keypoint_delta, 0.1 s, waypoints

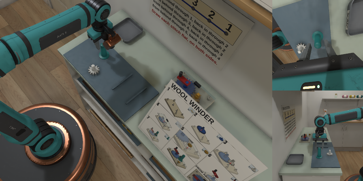R -125 901 693, 0 100 0, 73 0 68, 44. Base. Camera 1001, 4 90 44, 100 -4 0

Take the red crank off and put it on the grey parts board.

R511467495503500503497500496 B501500500
